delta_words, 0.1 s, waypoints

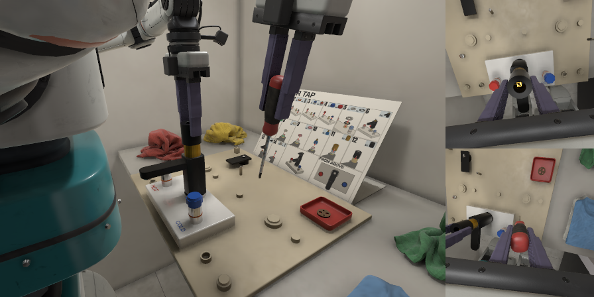R 85 80 390, -11 98 18, 52 21 -83, 29. L -79 155 534, 0 100 1, 53 0 -85, 47. Base. Camera 382, -1 36 93, 100 2 0

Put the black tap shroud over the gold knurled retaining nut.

R up 1 tipaway 0 close 28 L down 2 tipaway 0 close 10 B500500500
